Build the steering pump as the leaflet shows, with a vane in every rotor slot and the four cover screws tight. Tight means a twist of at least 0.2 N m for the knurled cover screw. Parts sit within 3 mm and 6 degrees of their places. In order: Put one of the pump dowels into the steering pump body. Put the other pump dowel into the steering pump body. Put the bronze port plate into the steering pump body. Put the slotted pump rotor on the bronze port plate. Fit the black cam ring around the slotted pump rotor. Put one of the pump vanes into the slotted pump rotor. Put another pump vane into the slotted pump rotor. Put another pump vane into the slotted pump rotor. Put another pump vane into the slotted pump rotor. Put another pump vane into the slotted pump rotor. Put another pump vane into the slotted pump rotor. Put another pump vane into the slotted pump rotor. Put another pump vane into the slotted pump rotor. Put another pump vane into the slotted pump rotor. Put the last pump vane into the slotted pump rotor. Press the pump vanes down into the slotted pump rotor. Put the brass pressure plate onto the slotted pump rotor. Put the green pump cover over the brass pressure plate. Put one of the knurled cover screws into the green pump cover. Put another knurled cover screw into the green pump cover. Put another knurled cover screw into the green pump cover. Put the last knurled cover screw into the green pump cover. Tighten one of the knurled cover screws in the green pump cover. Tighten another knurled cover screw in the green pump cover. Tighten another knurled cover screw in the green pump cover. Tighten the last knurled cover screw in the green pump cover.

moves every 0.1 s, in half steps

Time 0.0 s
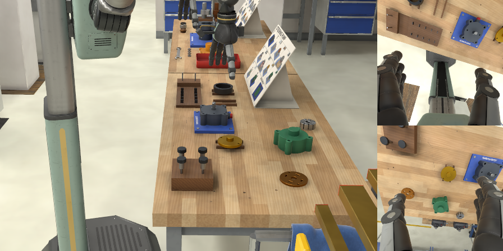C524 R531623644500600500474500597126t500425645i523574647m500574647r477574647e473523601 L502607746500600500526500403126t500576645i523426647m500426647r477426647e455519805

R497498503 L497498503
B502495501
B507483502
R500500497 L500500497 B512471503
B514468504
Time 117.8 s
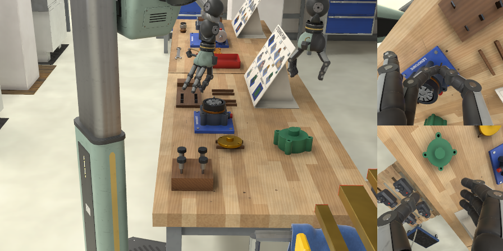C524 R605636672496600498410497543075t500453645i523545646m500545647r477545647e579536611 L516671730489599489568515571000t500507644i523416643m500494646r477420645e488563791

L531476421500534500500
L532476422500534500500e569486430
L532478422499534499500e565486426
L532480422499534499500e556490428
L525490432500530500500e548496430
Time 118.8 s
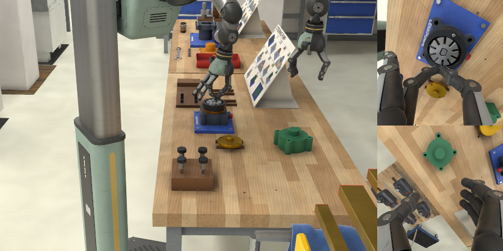C524 R605636672496600498410497543075t500453645i523545646m500545647r477545647e579536611 L528669701486599495592515535000t500507644i523416643m500494646r477421645e511563763

hold
L497498500500502500500
hold
hold
hold
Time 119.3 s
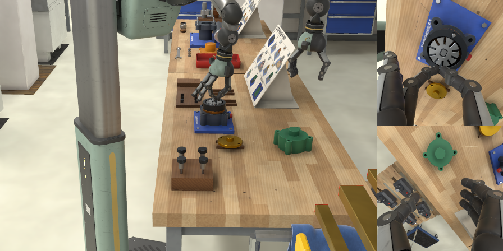C524 R605636672496600498410497543075t500453645i523545646m500545647r477545647e579536611 L528670701486599495593515534000t500507644i523416643m500494646r477421645e511563763

L498500504499500501500
L500502506500502503500
L500506503t500472482m500545462
L499508501
L497508500
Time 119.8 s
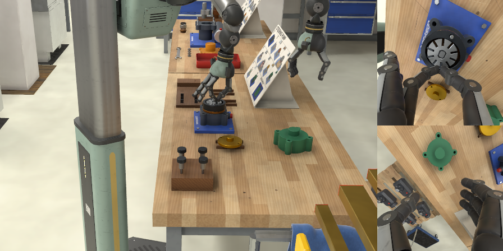C524 R605636672496600498410497543075t500453645i523545646m500545647r477545647e579536611 L529671701484599495593517534000t500507644i523416643m500494646r477421645e511564762

L497506500
L496498501
hold
L499496501
hold
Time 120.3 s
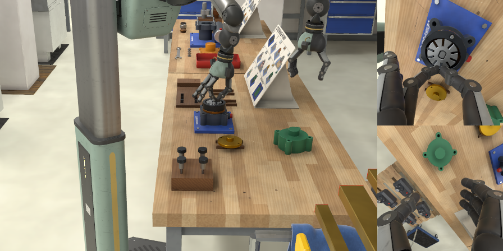C524 R605636672496600498410497543075t500453645i523545646m500545647r477545647e579536611 L529671701484599495593517534000t500507644i523416643m500494646r477421645e511564762

hold
hold
L497494500
L497492500
L497494500500498500500
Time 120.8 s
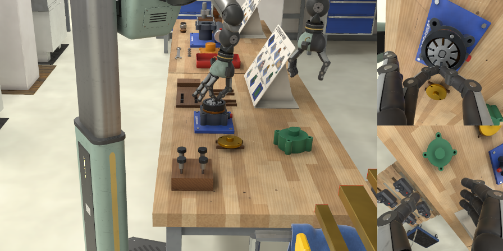C524 R605636672496600498410497543075t500453645i523545646m500545647r477545647e579536611 L529671701484599495593517534000t500507644i523416643m500494646r477421645e511564762

L499496499
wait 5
L496498501
hold
hold
L496500501
L496502501
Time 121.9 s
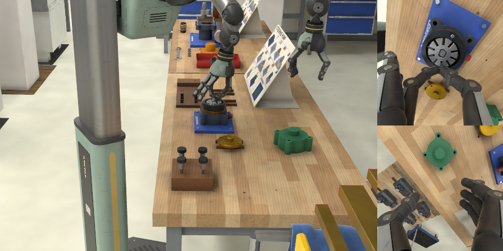C524 R605636672496600498410497543075t500453645i523545646m500545647r477545647e579536611 L529670701484599495592517534000t500507644i523416643m500494646r477421645e511564763

L496504498499500501500
L497506500
L497508500
L497508500
L497508500m500545461
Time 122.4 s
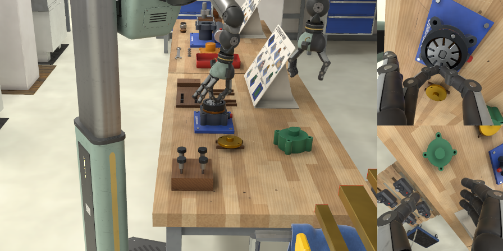C524 R605636672496600498410497543075t500453645i523545646m500545647r477545647e579536611 L529672701483598494592518534000t500507644i523416643m500494646r477421645e511565762

hold
L497500503
hold
hold
L497498500
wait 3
Lt500480488i500497498m500535475
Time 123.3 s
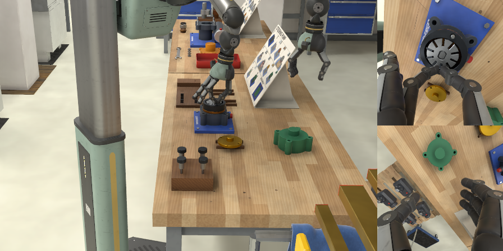C524 R605636672496600498410497543075t500453645i523545646m500545647r477545647e579536611 L529673701483598494592518534000t500507644i523416643m500494646r477421645e511566762

Lt500494497i500499499m500512495
Lt500501500i500499500m500500501
Lm500499500
hold
Lt500501500m500500499
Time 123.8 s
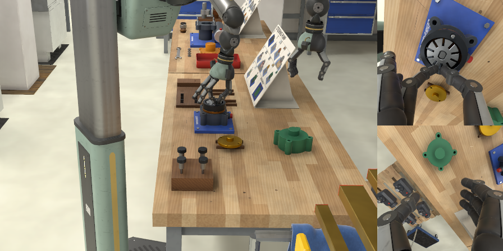C524 R605636672496600498410497543075t500453645i523545646m500545647r477545647e579536611 L529673701483598494592518534000t500509644i523416643m500491647r477421645e511566762

Lt500504500i500496498m500497499r500496498
Lt500509500i500491494m500493499r500489494
Lt500512501i500491494m500492499r500486492
Lt500512501i500488491m500495500r500488492
Lt500511501i500491493m500498500r500491493
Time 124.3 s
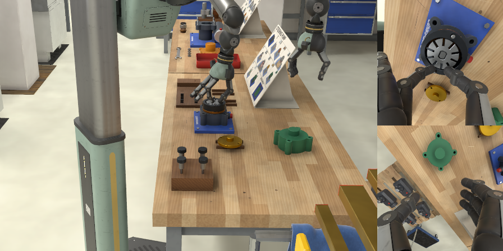C524 R605636672496600498410497543075t500453645i523545646m500545647r477545647e579536611 L529673701483598494592518534016t500517644i523404635m500484646r477407637e511566762

Li500495496
L499496501t500508502i500495496r500494495
L499474501i500496496
L498456504500498500500
L492460518500490500500t500497500i500497497r500496497
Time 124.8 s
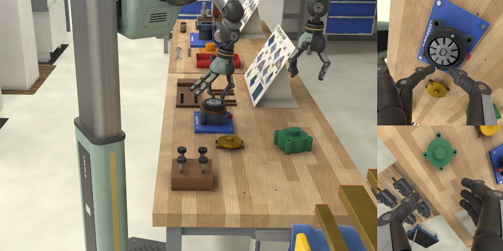C524 R605637672496600498410497543075t500453645i523545646m500545647r477545647e579536611 L529667702484598494592517536023t500525645i523401633m500484646r477405635e511563763

L484474539500480500500t500494500
L475496565500468500500r500496497
L471514588501456499500t500496500r500496496
L469526598501452499500r500496496
L468530596500454500500i500496496
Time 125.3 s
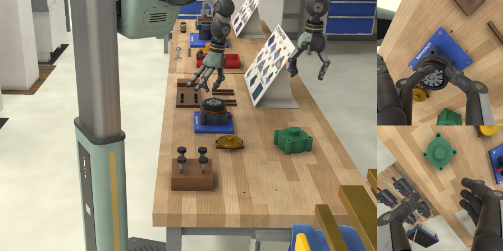C524 R605636673496600498410497543075t500453645i523545646m500545647r477545647e579536611 L523669723487599489573517566017t500518645i523400632m500484646r477402633e498563782

L471532593500454500500e423512570
L472534595501454499500e423510561
L475532595501454499500e418514555
L474532596501452499500e415516549
L471530593501452499500e421508541
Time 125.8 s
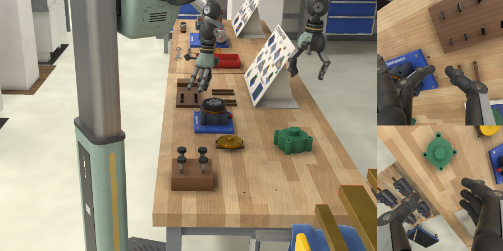C524 R605636672496600498410497543075t500453645i523545646m500545647r477545647e579536611 L517677746493599486541516590017t500518645i523400632m500484646r477402633e476567799

L468530593501454499500
L468528588501456499500
L469530579500458500500
L477530561500468500500
L485530537501480499500
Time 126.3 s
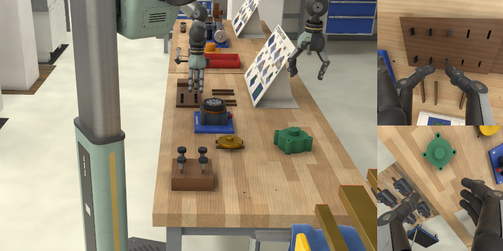C524 R604636673496600498410497543075t500453645i523545646m500545647r477545647e579536611 L509687770499599485502515599017t500518645i523400632m500484646r477402633e457570806

L493532517501490499500
L497532503
L500518497
L499506499
hold
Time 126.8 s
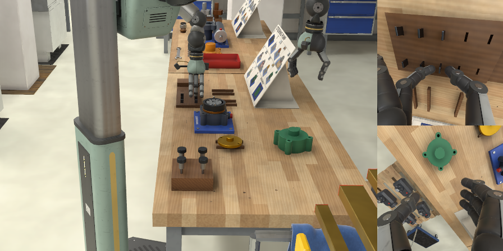C524 R605636672496600498410497543075t500453645i523545646m500545647r477545647e579536611 L509692771500599485499515599016t500518645i523400632m500484646r477402633e456573806

hold
L497500497t500498500i500497498m500501500r500495496
L497502497t500495500m500504500
hold
Lt500496500m500504500
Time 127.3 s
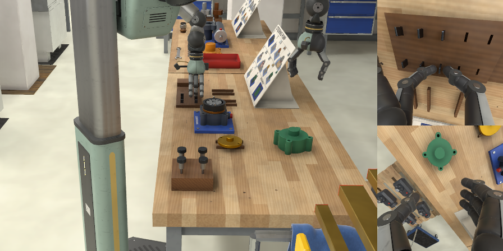C524 R605636672496600498410497543075t500453645i523545646m500545647r477545647e579536611 L509692771500599485499515599009t500514645i523398630m500487646r477399631e456574806

Lt500496500m500504500
Lt500496500m500504500
Lt500496500m500505500
Lt500496500m500505500
Lt500498500m500505500
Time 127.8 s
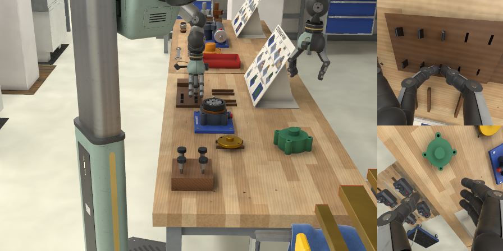C524 R604636672496600498410497543075t500453645i523545646m500545647r477545647e579536611 L509693771500599485499515599000t500509645i523398629m500491647r477398630e456574806

Lt500490495i500502502m500517491r500501500
L499496499t500479487i500506505m500533477r500503503
L499482499t500470479m500542464r500506505
L502466493t500471480i500506505m500541466r500506505e505478503
L509460471500506500500i500506505m500542466r500507505
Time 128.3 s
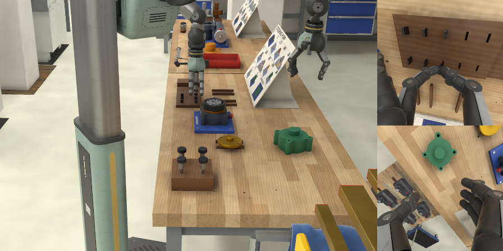C524 R604636673496600498410497543075t500453645i523545646m500545647r477545647e579536611 L510688770500599485500515599000t500507643i523404635m500494646r477405636e456571806

L518460446500514500500t500472482i500507505
L525460426500520500500i500507505r500504503
L529458415500522500500r500505503
L529458409500522500500i500505503
L527460411500522500500e575490467
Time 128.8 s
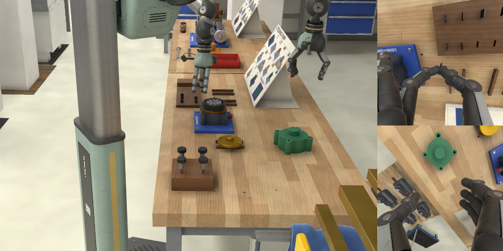C524 R605636672496600498410497543075t500453645i523545646m500545647r477545647e579536611 L517677748497599485519515597000t500507643i523413641m500494646r477414641e469569802

L527462411500522500500r500503502e578486462
L529462412500522500500i500503502r500503502
L530462411500522500500
L529462409500522500500r500501500
L527462411499522501500i500500499r500499499
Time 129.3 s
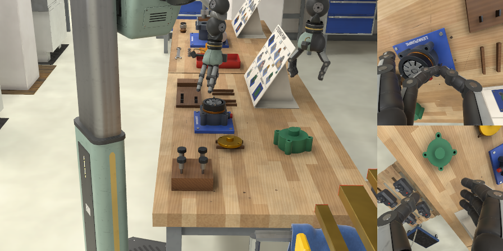C524 R605636672496600498410497543075t500453645i523545646m500545647r477545647e579536611 L525667724494599486539515591000t500507643i523416643m500494646r477417643e489565790

L525462411499522501500i500499499r500500499
L526470415500522500500i500501500r500502501e567486431
L527480422500520500500i500504502r500504502e559488434
L517502444500514500500
L507522469499508499500
